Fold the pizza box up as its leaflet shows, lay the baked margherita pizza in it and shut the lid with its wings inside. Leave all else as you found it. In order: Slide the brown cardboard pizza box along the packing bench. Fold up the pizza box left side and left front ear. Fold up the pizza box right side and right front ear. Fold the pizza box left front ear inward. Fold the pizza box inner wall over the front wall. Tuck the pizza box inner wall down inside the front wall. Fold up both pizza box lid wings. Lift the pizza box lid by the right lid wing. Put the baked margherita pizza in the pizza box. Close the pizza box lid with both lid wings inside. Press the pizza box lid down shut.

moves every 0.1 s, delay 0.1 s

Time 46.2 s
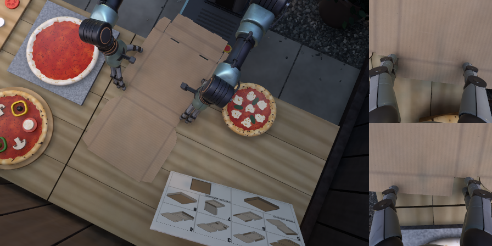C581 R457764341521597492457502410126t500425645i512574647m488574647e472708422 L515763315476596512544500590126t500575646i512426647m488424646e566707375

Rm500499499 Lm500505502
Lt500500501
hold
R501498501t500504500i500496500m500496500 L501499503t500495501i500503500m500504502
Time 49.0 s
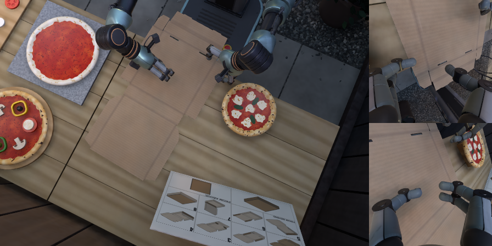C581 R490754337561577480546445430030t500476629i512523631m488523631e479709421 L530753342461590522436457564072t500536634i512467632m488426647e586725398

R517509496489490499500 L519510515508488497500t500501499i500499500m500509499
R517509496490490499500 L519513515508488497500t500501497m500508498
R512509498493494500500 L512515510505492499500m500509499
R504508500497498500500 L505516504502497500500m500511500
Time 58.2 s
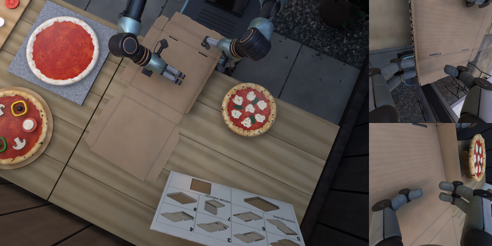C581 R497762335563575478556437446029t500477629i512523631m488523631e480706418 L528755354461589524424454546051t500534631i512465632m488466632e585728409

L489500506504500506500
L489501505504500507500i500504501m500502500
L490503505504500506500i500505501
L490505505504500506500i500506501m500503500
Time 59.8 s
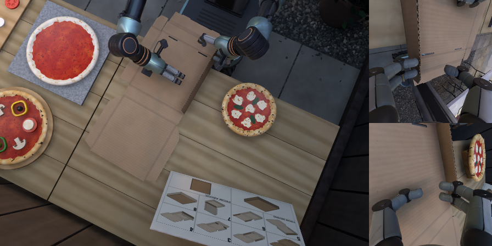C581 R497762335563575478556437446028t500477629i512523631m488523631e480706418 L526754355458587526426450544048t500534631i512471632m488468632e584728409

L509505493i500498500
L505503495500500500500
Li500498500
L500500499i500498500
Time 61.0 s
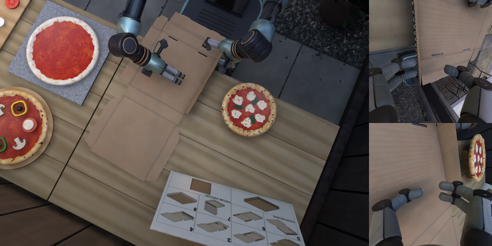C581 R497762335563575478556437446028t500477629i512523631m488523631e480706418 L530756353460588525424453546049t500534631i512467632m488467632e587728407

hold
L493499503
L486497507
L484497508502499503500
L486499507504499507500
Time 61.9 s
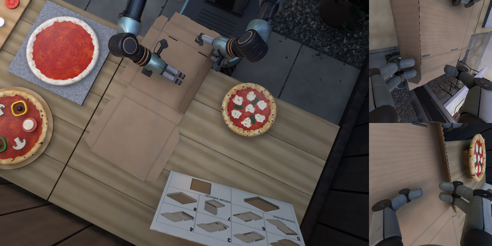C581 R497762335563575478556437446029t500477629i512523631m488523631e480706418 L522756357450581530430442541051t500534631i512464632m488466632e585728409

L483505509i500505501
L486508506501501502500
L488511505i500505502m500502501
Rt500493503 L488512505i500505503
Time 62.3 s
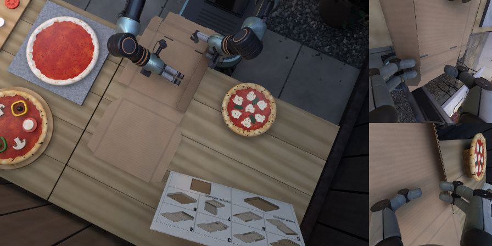C581 R496762335562575478557437447030t500476629i512523631m488523631e480706418 L519756359449581531431441541050t500534631i512466630m488467630e582728412

Rt500494503 L488511505m500500504
Rt500495503 Li500503506
Rt500496503 L488509505i500501506m500497505
Li500500507m500496506
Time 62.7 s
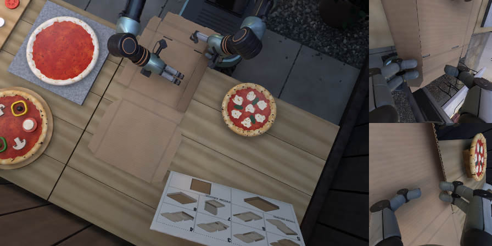C581 R496762335562576478558438448031t500475629i512523631m488523631e480705418 L519757360450581530430441541047t500534631i512469628m488471629e581728413

Rt500497503 Li500499507m500494506
L490507503i500498508m500493507
L494503501i500498508m500492507
Rt500497504 L499498498i500498508m500491506
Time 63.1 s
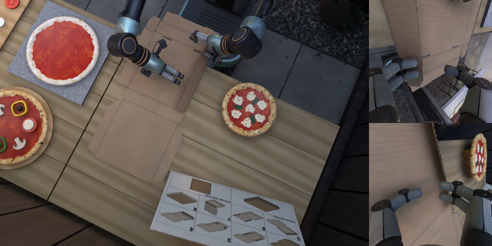C581 R496762335562576478558438448030t500476629i512523631m488523631e480705418 L519757360449581530430441541047t500534631i512469630m488471630e581728413

L507496493501501500500i500497506
L514496489499501497500m500494502
Rt500494503 L516497490498501495500m500501498
Rt500493503 L515498491497500494500i500498500m500504497
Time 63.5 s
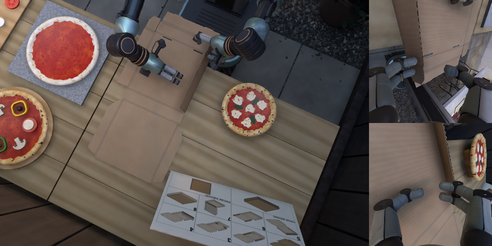C581 R495762335562575478557437447027t500479629i512523631m488523631e480706418 L522754357452583529429444542052t500534631i512467637m488462636e584728410

Rt500493503 L513500492496500493500i500499498m500504497
Rt500493503 L512502493496500494500i500501496m500502498
Rt500493503 L511504493498500496500i500501496
L511506494
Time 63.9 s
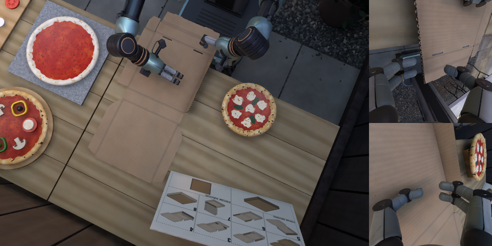C581 R495762335562575478557437447028t500478629i512523631m488523631e480706418 L528755354460588525424453545050t500534631i512467634m488467633e584728409

Rt500492503 L507504496
R507512503
hold
hold
R503496507499495498500t500490504i500503500m500503500 L500486495503496502500t500497498i500504498m500504498
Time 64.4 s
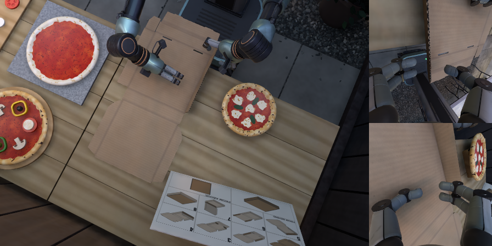C581 R496762335562575478557437447029t500477629i512523631m488523631e480706418 L530756353461589525424453545050t500534631i512467632m488467632e587728407

R500483510498490500500t500482504i500510501m500510501 L500473491506492503500t500493499i500506499m500507499
R493481512496491502500 L497475492507493503500t500497500i500503499m500503499
R488489517497495503500t500496499 L490484496508495504500t500501500i500504500m500503500
R483496522497498504500t500503498 L479490500507497504500t500495499i500506499m500506499
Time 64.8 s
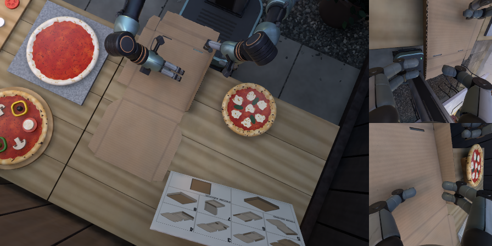C581 R495757338562576483564438454051t500462633i512530632m488530631e481708420 L529748349456585528422448535041t500529630i512471631m488471631e589727402

R479498524497499505500t500505499 L470494503507499503500t500491497i500505498m500506498
R476499527497499506500 L463496504507499503500t500496500i500503500m500503500
R474499529498499506500 L461498503506499503500t500499499i500503499m500503499
R475499530498499505500 L464499501506499503500t500495498i500508498m500507498
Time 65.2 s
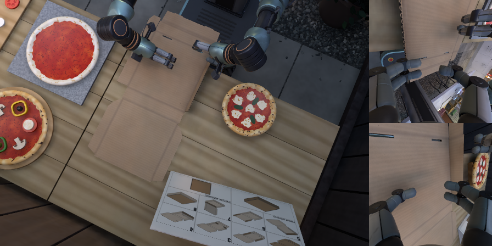C581 R486756348556580481570442458050t500465631i512532632m488533631e481715429 L517745349451579536424441526030t500524628i512476630m488476630e580724399

R476499532498499505500 L466500499505500502500t500501500i500501500m500501500
R479500531498499506500 L468503496504500501500t500496499i500503499m500503499
R482500530497499506500 L468505493504499501500t500502502i500496502m500497502
R486503530498499505500 L469508490503499501500i500497501
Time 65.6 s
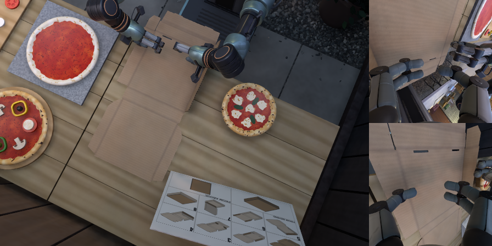C581 R476756360551584479574446461050t500466631i512533632m488533631e478721441 L504745349448575541425437521025t500523628i512480629m488480629e569719395

R491508530499500505500 L471510489503499501500m500497501
R495513530499500506500 L472511489503499501500
R497516529499500506500 L475513489503499500500
R499516519 L478517490
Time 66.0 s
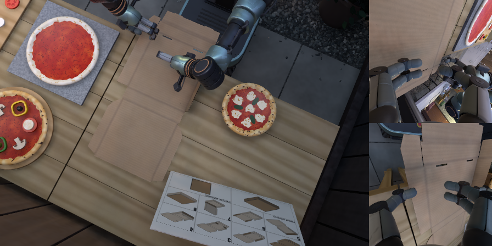C581 R471759373543587477579451463050t500466631i512533632m488533631e478726454 L490750344447572546426435517029t500523629i512477630m488478631e562712386

R500513507 L481520492
R500511501 L490518496
R501511500 L498514499
R502511501 L501511501
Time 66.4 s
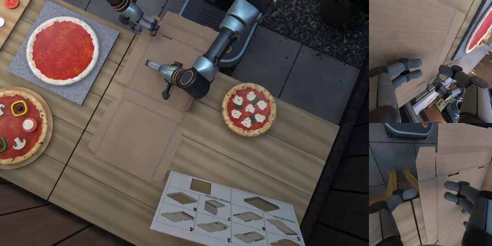C581 R470766379540589476581454463050t500466631i512533632m488533631e479728460 L480758340448571547426435515029t500524629i512477630m488477630e556702377

R502510501 L501512502
R500507499 L501511502i500496502
L500510502501500501500i500493504
Li500490505
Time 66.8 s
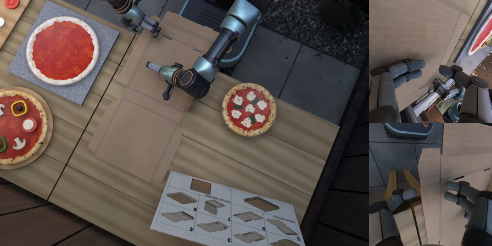C581 R471770380539589476581454463050t500466631i512533632m488533631e480728460 L480760340448572546425436515026t500524629i512483627m488477630e556699375

Li500488506
R500500500 Li500486507
Li500485507
R499500499 Li500484507
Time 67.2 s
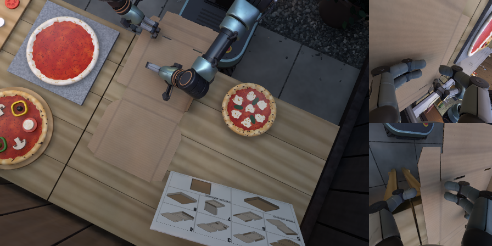C581 R471770379539589476581454463050t500466631i512533632m488533631e480728459 L480760339448573545424436515026t500524630i512484627m488477630e556699375

Li500483507
Li500482507
R499501499 Li500481507
Li500481506
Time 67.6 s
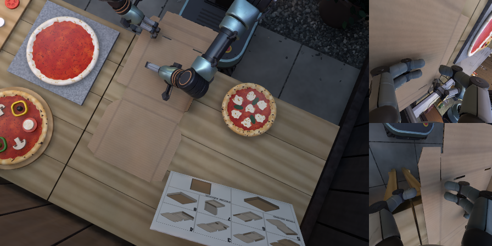C581 R470770379539589476581454463050t500466631i512533632m488533631e480728459 L480760339448573545424436515027t500524630i512482630m488477630e555699375

Li500480506
R502500498
R506500496 L503512503i500479505
R509500494 L503513503i500479505
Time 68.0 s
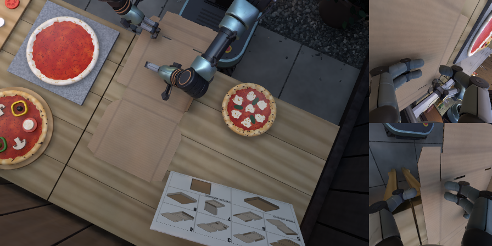C581 R471770379540589476581454463050t500466631i512533632m488533631e480728459 L479760339448573545424437515028t500524630i512481631m488477630e555699375

R510500493 L503514503i500479505
R508499494 Li500478505
R503496496
R500493498 Li500477505
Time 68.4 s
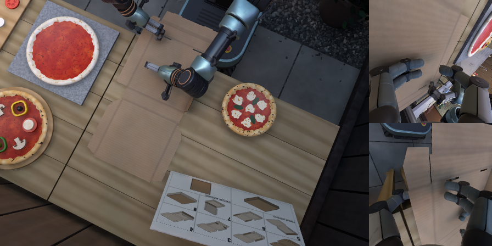C581 R475770377539589476581454463050t500466631i512533632m488533631e484728457 L479760339448573544424437515028t500524630i512481631m488477630e555698375

R499492499
R499490498 Li500476505
R500489498t500501499
R501489497t500502498 Li500475505
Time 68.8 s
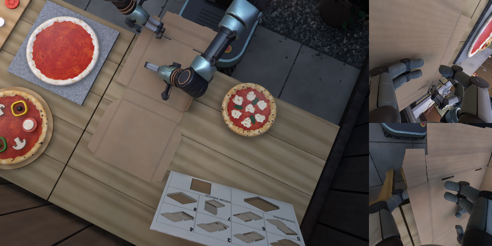C581 R475766377540589476581454463052t500463633i512533632m488533631e484728457 L479760339448573544424437515028t500524630i512480631m488477630e555699375

R502489497t500504497
R503487496t500506496
R504488495t500508495
R505489495t500509495 Li500475504
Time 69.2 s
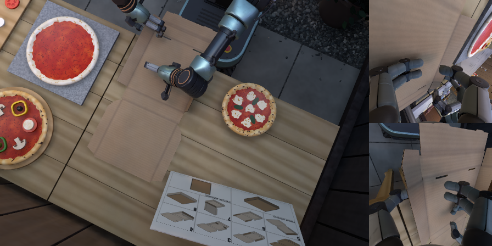C581 R477762377540588476580453463055t500460633i512533632m488533631e485727456 L479760339448573544424437515028t500524630i512480631m488477630e555699375

R506490495t500510495
R508491494t500510495 Li500475504
R509493493t500511495 Li500475505
R510495493500500500500t500511495
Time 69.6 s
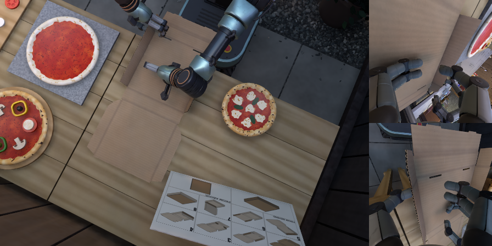C581 R479759375540588476580453463053t500462631i512533632m488533631e487727454 L479760339448574544424437515029t500524630i512478630m488477630e555698375

R511496493499500498500
R511497493498500496500t500511496
R510498493497499495500t500511497 L505515506
R510500494497499494500
